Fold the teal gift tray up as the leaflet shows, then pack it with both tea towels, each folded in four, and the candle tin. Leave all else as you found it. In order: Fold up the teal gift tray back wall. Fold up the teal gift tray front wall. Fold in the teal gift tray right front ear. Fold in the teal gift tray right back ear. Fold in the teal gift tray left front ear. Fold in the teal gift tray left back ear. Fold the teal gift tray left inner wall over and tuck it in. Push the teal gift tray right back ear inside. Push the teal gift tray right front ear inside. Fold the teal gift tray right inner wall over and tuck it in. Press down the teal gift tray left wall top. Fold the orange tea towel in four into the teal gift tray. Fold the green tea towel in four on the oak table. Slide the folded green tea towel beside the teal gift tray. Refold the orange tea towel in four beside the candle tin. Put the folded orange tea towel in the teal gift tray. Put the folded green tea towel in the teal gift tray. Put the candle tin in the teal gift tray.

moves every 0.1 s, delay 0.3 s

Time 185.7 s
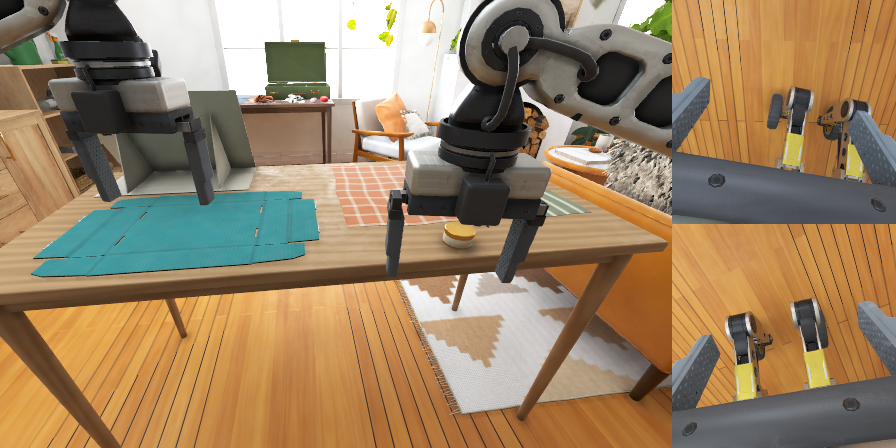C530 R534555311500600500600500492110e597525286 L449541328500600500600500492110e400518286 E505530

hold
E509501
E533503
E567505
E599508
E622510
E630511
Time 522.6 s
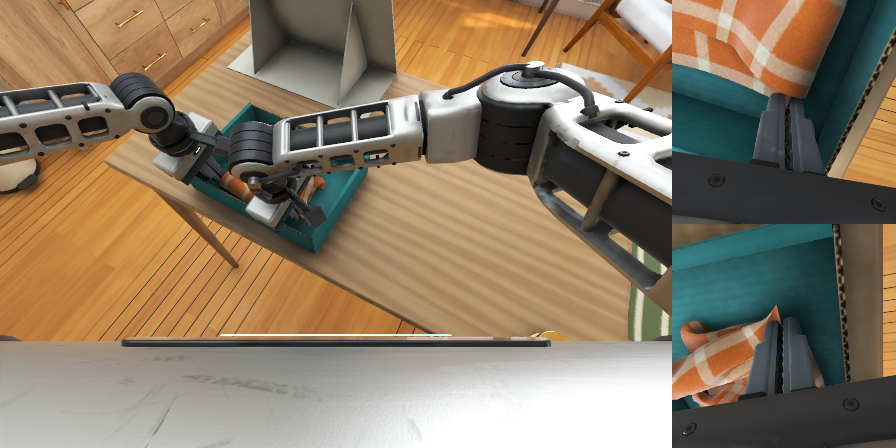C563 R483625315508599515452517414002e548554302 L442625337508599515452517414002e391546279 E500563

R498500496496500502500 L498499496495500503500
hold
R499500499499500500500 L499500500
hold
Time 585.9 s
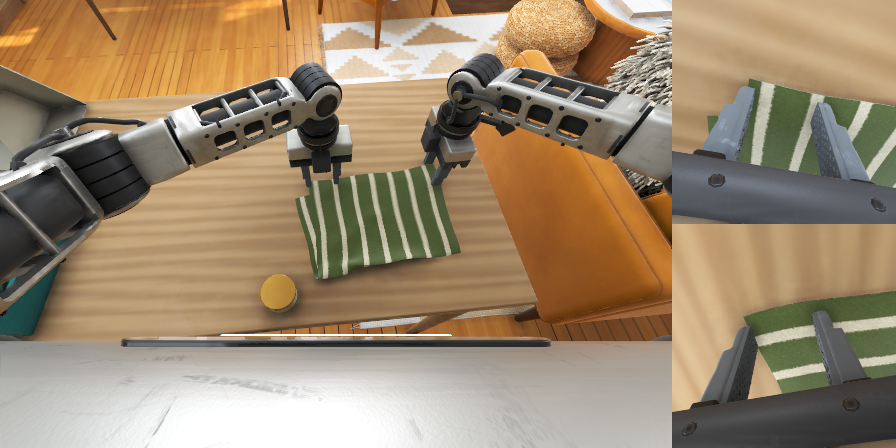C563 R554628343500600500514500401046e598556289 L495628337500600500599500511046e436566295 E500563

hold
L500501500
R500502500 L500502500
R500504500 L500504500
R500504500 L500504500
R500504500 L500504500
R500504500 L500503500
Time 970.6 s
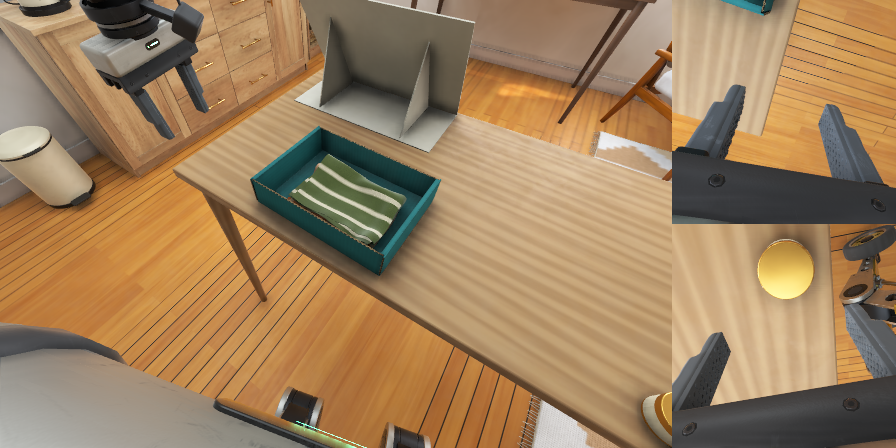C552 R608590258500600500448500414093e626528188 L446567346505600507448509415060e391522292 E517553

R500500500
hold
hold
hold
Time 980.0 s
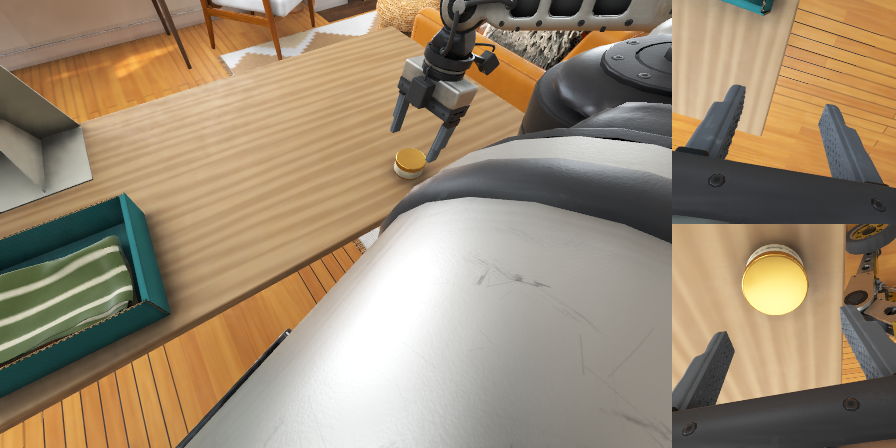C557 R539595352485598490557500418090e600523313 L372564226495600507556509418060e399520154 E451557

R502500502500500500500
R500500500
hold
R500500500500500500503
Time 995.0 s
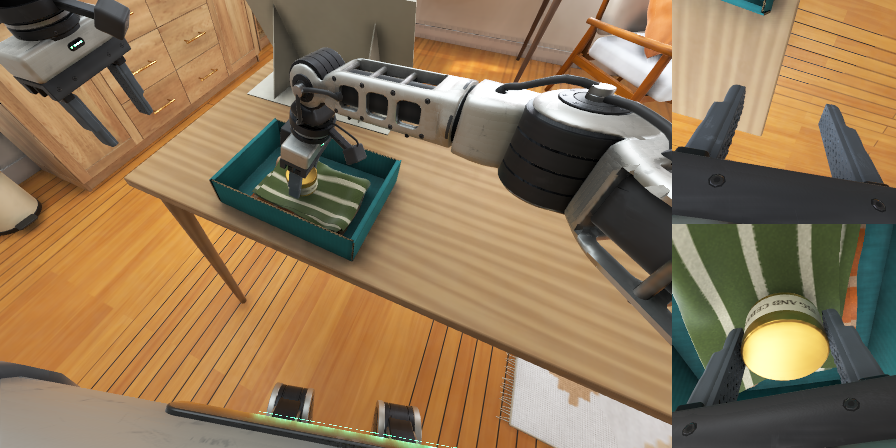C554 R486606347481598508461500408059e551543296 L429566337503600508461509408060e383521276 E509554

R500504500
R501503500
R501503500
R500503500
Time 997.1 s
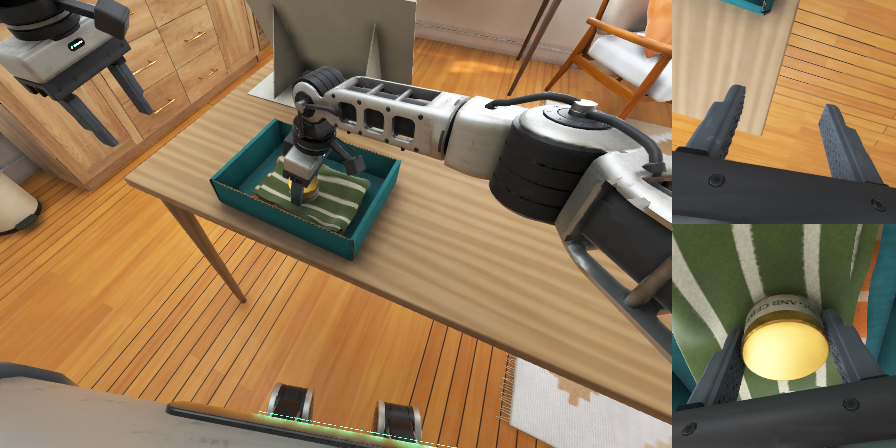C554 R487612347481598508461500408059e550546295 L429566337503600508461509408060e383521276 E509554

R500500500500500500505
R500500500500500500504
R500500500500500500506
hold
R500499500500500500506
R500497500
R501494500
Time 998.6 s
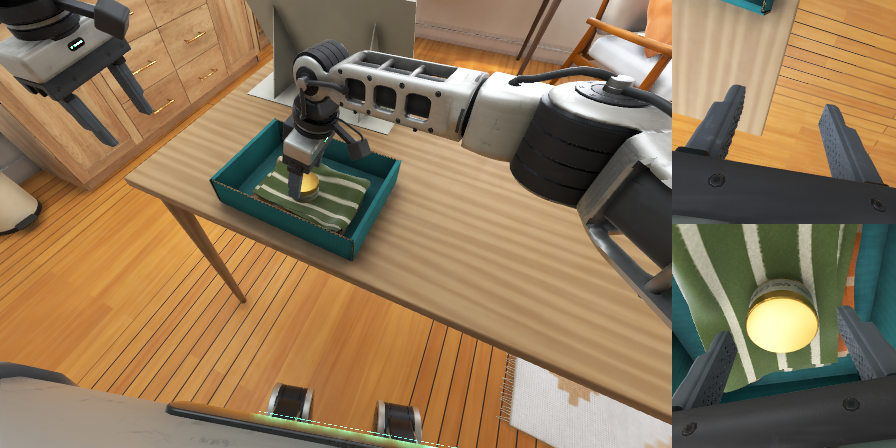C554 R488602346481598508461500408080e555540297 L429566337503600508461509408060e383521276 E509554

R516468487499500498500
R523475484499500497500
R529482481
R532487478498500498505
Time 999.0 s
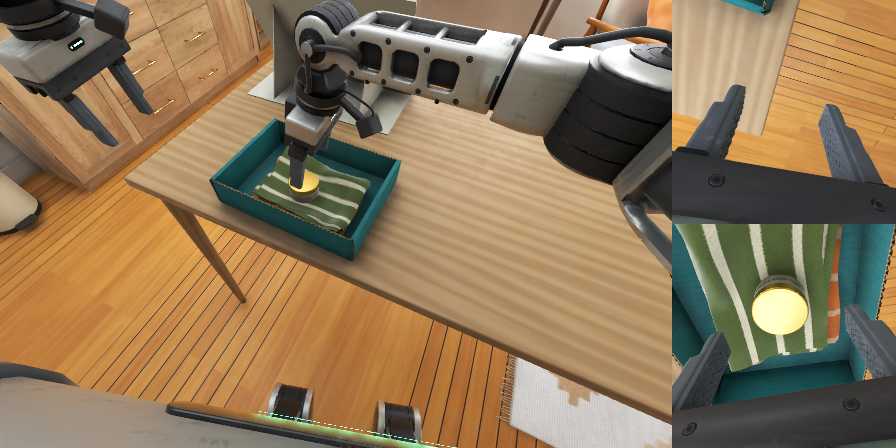C554 R492590343483598508461500408091e560534297 L429566337503600508461509408060e383521276 E509554

R534490477498500497500
R535490478498500497500
R535490478498500498500
R535491477498500498504
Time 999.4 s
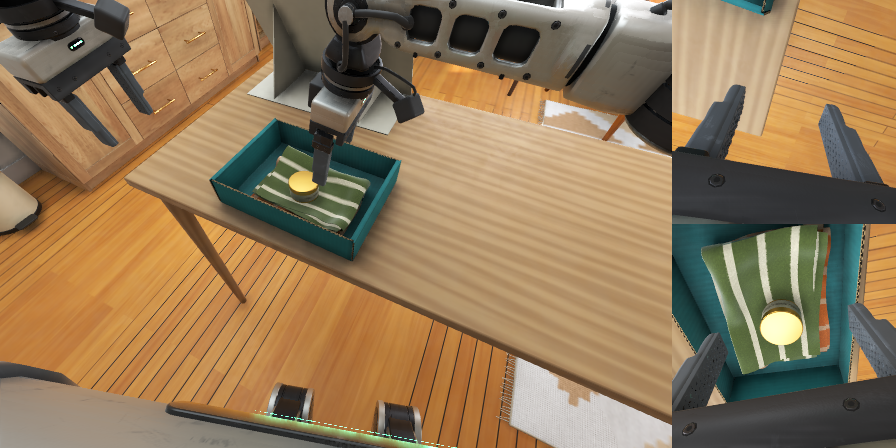C554 R503581335486599506461501408096e574529296 L429566337503600508461509408060e383521276 E509554

R535491477499500497500
R534490477499500497500
R534490477498500498500
R535491477498500498504
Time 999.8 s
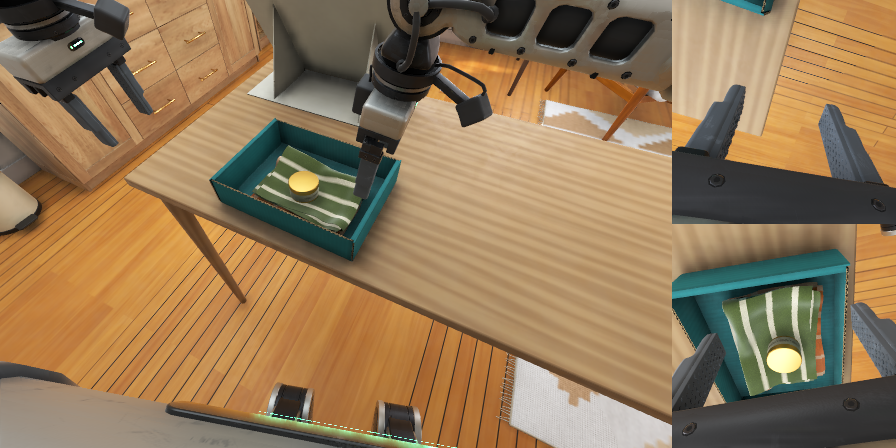C554 R518576325490599505461500408100e589526291 L429566337503600508461509408060e383521276 E509554

R535491477498500497500
R535491477
R535491477498500497500
R536490477498500497505
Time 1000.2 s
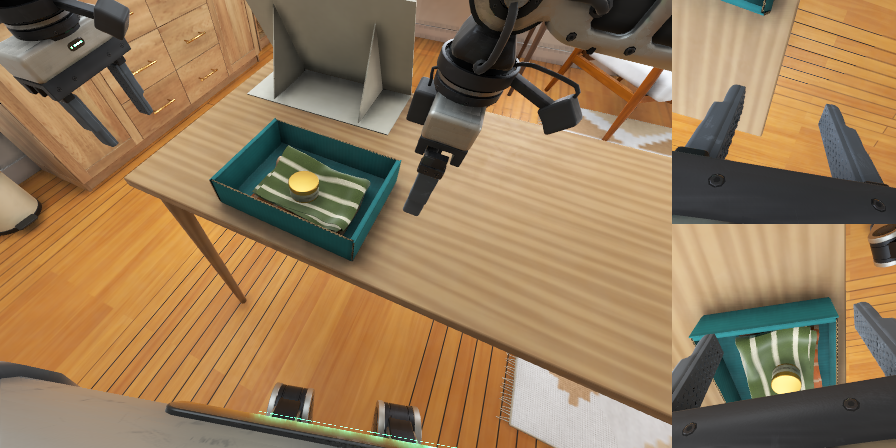C554 R534572315493600503461500408104e603524283 L429566337503600508461509408060e383521276 E509554

R535489478499500497500
R535490478499500497500
R530492480
R523494485499500499500
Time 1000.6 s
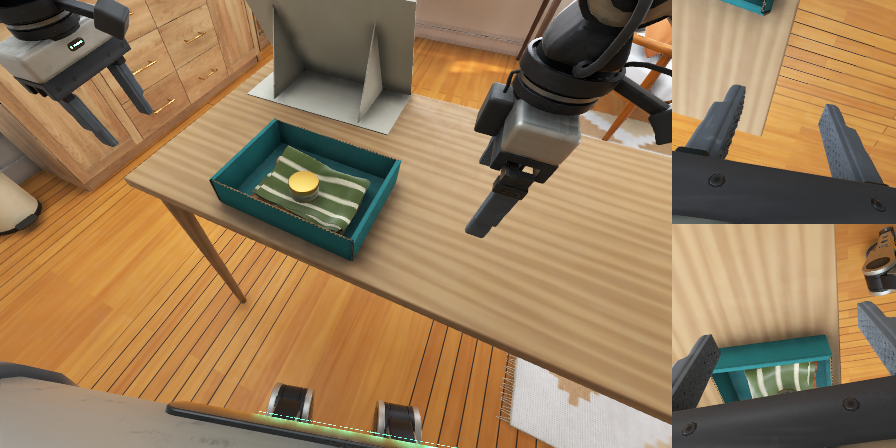C554 R549568305497600502461500408109e614523272 L429566337503600508461509408060e383521276 E509554

R514496491499500499500
R506498497499500499500
hold
hold
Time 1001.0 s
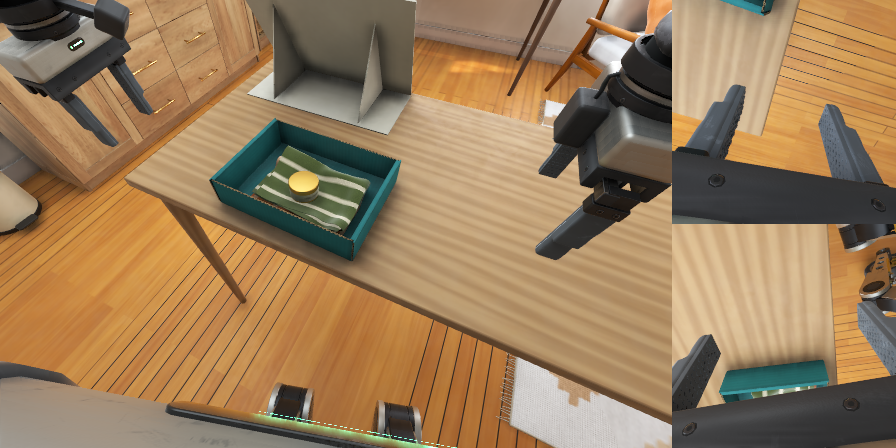C554 R562564297499600501461501408109e623522259 L429566337503600508461509408060e383521276 E509554

hold
hold
hold
R500500501
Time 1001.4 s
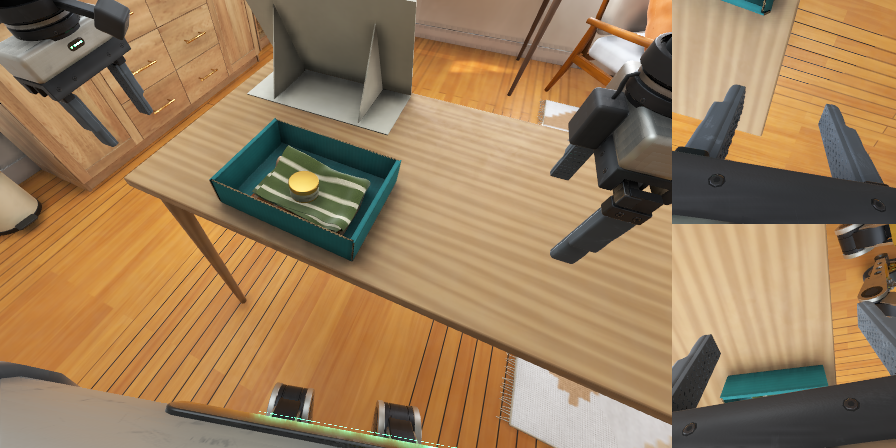C554 R563564296500600500461500408109e623522258 L429566337503600508461509408060e383521276 E509554

hold
hold
hold
hold
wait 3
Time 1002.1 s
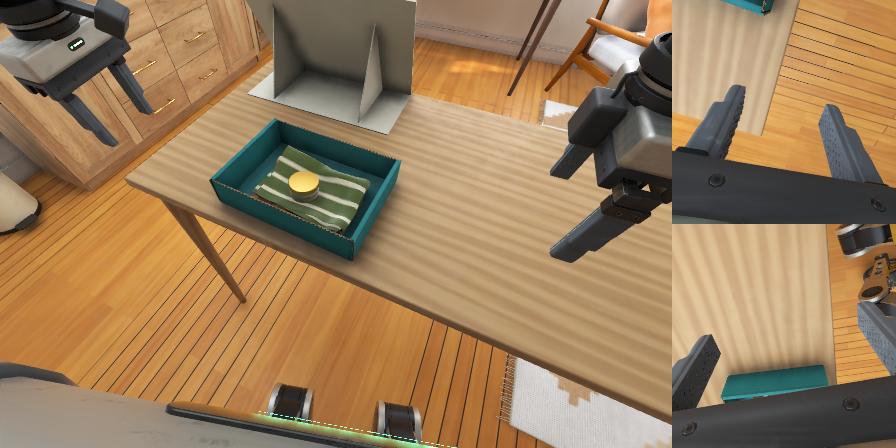C554 R563564296500600500461500408109e623522258 L429566337503600508461509408060e383521276 E509554

hold
hold
hold
hold
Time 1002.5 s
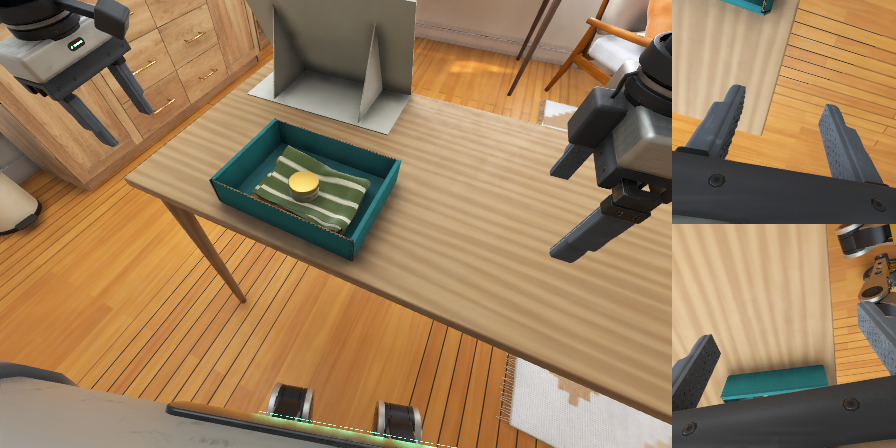C554 R563564296500600500461500408109e623522258 L429566337503600508461509408060e383521276 E509554

hold
hold
hold
hold
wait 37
done
